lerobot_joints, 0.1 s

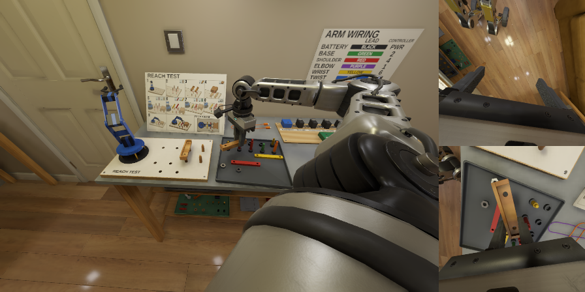R joints 111 91 -115 107 -91 87 -52, 346 -460 95, 0 0 -100, 93 -37 0, 25. L joints 20 113 20 124 -46 109 -139, 236 327 343, 0 0 -100, 0 100 0, 110. Torso joints 371. Base. Head -48 40. Camera 97 -64 455, 51 -57 -64, -75 -67 0
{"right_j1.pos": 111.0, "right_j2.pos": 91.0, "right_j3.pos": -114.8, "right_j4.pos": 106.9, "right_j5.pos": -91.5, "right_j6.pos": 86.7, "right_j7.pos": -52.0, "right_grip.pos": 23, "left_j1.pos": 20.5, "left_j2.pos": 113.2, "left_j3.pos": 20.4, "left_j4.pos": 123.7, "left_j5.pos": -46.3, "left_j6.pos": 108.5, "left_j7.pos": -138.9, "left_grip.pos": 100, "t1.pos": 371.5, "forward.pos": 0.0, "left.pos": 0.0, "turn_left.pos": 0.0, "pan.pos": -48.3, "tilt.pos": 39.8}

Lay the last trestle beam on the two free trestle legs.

{"right_j1.pos": 109.9, "right_j2.pos": 83.3, "right_j3.pos": -113.5, "right_j4.pos": 103.6, "right_j5.pos": -88.7, "right_j6.pos": 85.8, "right_j7.pos": -63.5, "right_grip.pos": 0, "left_j1.pos": 20.5, "left_j2.pos": 113.1, "left_j3.pos": 20.4, "left_j4.pos": 123.7, "left_j5.pos": -46.3, "left_j6.pos": 108.6, "left_j7.pos": -138.8, "left_grip.pos": 100, "t1.pos": 371.5, "forward.pos": 0.0, "left.pos": 0.0, "turn_left.pos": 0.0, "pan.pos": -48.2, "tilt.pos": 39.8}
